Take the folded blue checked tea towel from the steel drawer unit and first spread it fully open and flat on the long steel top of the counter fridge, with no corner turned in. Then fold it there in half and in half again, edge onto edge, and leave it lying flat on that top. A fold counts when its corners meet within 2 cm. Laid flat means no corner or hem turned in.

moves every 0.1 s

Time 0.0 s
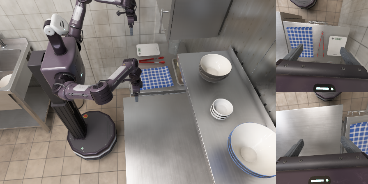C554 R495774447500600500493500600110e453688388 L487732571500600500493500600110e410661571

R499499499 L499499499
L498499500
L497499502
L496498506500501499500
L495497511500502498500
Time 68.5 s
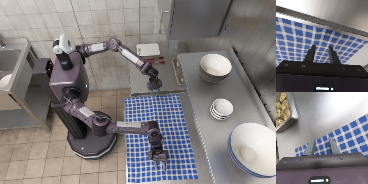C554 R531804326517577438408535518037e446735368 L533814471513595472597494524037e456730528

R481488494490484524497 L483496503503512505497
R481488494491484525500 L483496503503512505500
R481490495492486524500 L483496503502511505500
R488494498495492514500 L490497502501506503500
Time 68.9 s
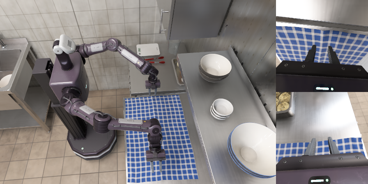C554 R524800323505572431400501494034e448732372 L527812472501597474600500507034e455728525

R495497500498497504500
hold
hold
R498499501500501500500
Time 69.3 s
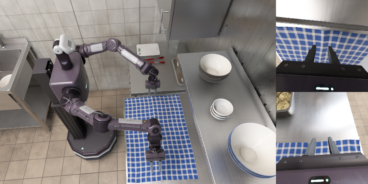C554 R524800323505572431400500492034e448732372 L527813472501597474600501507034e455727524

hold
L498500503
L497500504
hold
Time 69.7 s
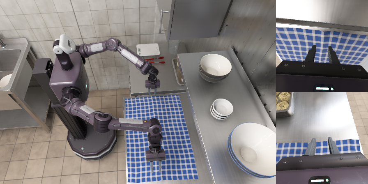C554 R524800323505572431400499493034e449732372 L526813472501597474600501507034e455727525

hold
hold
R505514501 L498507501
R512529502500501500500 L499514502
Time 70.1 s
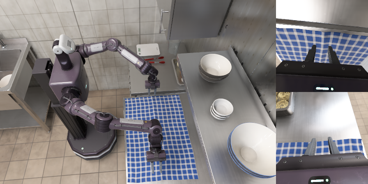C554 R525804322504572431400499493034e450734373 L526815472501597474600501507034e455728525

R514535503 L500517502499501499500
R514532503 L500516502
R509523503e516533524 L498511502
R503514502e510526519 L497506501
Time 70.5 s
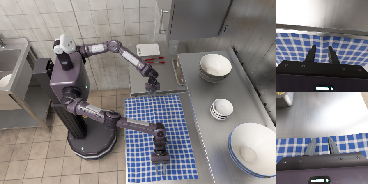C554 R532817323503572431400499494034e458747384 L527821473501596473600500506034e456732526

R500511500e508524520 L497504501
R508508503499498499500e509526524 L498505501
R507508504499498499500e509526529 L499506502
R499508502500500500500e505520523 L499504502499500500500
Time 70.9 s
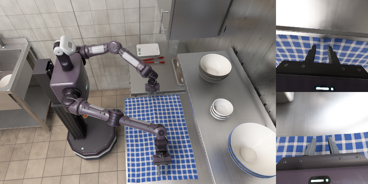C554 R536822323505572430400500492034e462756392 L527824473501596473600500506034e456735526

R493503501e501510510 L499500502
R491501501500500500500
R493499501
hold
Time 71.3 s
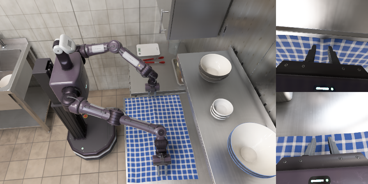C554 R535823323505572431400500493034e462758394 L527824473502596473600500506034e456734526

hold
R494503503 L498504502500499500500
R493508502 L498508501
R494508502 L498509500
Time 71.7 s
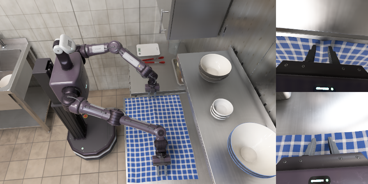C554 R535826323505572431400500493034e462759394 L527826473502596473600500507034e457735526

R494506503 L498507500
R494503503 L498504501
L498501502
R494501502500500500497
